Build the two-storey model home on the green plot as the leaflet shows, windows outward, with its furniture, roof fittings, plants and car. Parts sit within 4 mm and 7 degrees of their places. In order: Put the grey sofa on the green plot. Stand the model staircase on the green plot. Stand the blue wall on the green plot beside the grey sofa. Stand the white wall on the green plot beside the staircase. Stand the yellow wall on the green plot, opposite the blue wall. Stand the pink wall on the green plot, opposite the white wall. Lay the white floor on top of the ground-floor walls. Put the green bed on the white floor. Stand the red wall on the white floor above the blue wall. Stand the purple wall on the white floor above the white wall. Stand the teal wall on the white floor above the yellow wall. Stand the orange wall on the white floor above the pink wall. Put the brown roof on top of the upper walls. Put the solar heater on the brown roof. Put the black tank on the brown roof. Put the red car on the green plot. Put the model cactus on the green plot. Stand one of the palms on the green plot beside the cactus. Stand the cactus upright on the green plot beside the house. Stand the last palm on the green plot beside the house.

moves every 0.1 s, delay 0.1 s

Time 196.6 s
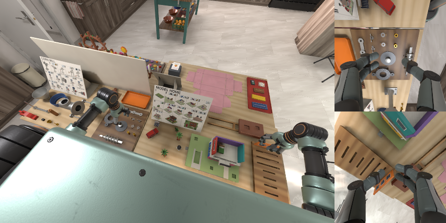C559 R643672295498600505453495588022t500480645i512519646m488519647e610610221 L429671337500600500466500406050t500534645i512467647m488467647e395611265

R499506499e500507501 L500506499e501507500
R500513499e501515501 L499513499e500515501
R500520499e500521501 L499520499e500521501
R500524499e499522502 L500524499e503524499
R499524500e499522502 L500524499e504523499
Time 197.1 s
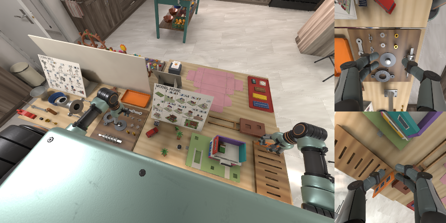C559 R643673295498600505453495588022t500480645i512519646m488519647e609611221 L429672338500600500466500406050t500534645i512467647m488467647e395611265

R499522499e499521502 L500523499e503523500
R500519499e500520501 L499520499e501521500
R500519499e501520501 L499519499e500521501
R500519499e500521501 L499520499e500521501
R500519499e500520500 L500519499e501521500
